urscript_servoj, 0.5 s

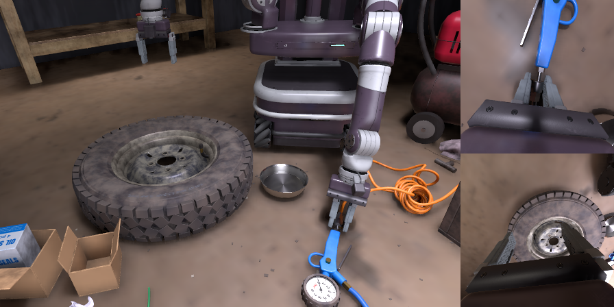R joints 66 17 24 105 0 35 -66, 206 -515 348, 0 0 -100, 0 100 0, 94. L joints -11 94 3 56 32 10 146, 580 68 22, 29 -15 -95, -26 -96 7, 27. Torso joints 102. Camera 1204 -101 614, -84 -15 -53, -16 99 -4
servoj([1.1502, 0.2927, 0.4143, 1.8307, -0.0003, 0.6047, -1.1500]) # right
rq_move(0) # right
servoj([-0.1903, 1.6368, 0.0608, 0.9779, 0.5516, 0.1731, 2.5470]) # left
rq_move(183) # left
set_torso([0.102])

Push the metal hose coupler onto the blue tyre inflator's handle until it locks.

servoj([-0.1926, 1.6541, 0.0364, 0.9733, 0.5110, 0.1819, 2.5914]) # left
rq_move(209) # left
